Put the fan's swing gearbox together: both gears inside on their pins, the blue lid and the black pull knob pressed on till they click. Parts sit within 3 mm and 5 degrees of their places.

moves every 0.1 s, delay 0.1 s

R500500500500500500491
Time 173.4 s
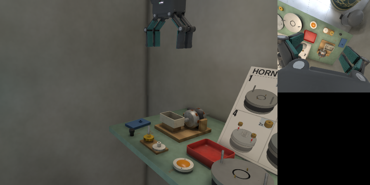C514 R519506406500600500439500579112e432402338

R500507500500503500500
R500517501500509500478
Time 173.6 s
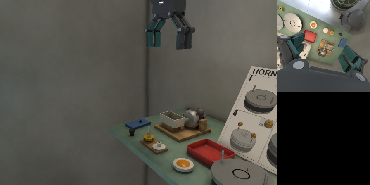C514 R519507406500600500439500579103e432402338

R500531502500515500500
R500543503500521500473
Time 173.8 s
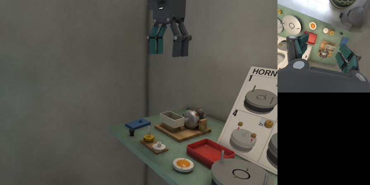C514 R519512406500600500446500584087e432402340

R501552502500525500500
R502558500500528500471
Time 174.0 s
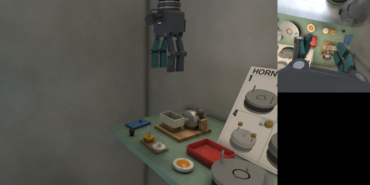C514 R519522407500600500462500592066e433404347

R501561500500529499500
R500561502500528499482
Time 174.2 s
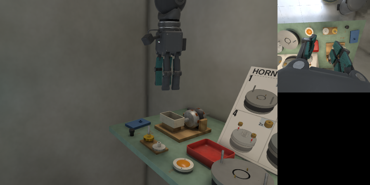C514 R520535407499600500483500599047e435407356

R499560503500525499500
R500558502500520500500
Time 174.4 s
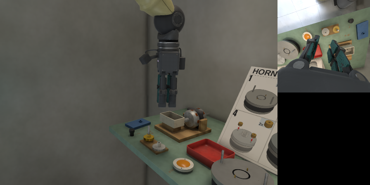C514 R520549407500600500503500600036e437411365

R500553501500513500500
R499545500500507499500
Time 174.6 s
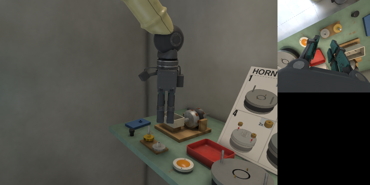C514 R520561408499600500517501599036e442416373

R497533500
R498522500501501499503
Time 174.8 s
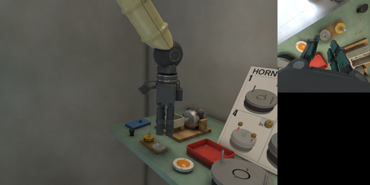C514 R520571407500600499521501598036e447421377

R499512500501500500503
R500505500500500500495
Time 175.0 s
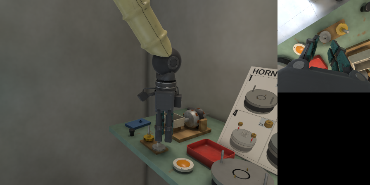C514 R519575408500600500522500598039e450423379

hold
hold
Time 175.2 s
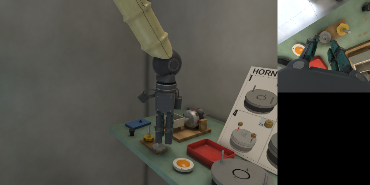C514 R520576408500600500522500598034e451423379

hold
hold
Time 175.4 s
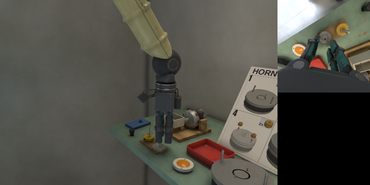C514 R519575408500600500522500598034e451423379

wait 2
R499504500
R499510500
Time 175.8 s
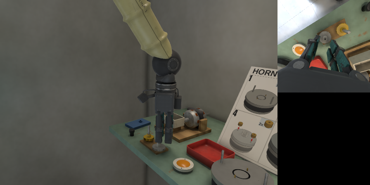C514 R520575408500600500522500598034e451423379

R499513500
R499512500500499500473
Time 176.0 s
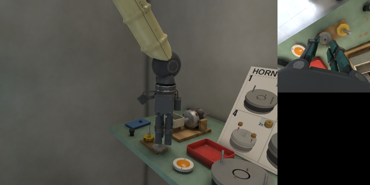C514 R519577408500600500522500598034e452424380

R499507500
hold
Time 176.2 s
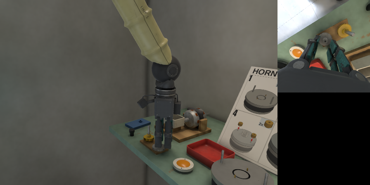C514 R519580408500600500521500598034e454425381

R500500501
hold
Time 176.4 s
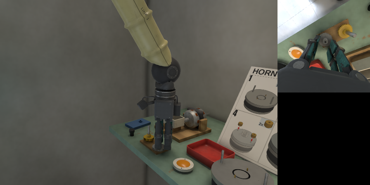C514 R519581408500600500521500598034e454426381

R500500500
hold
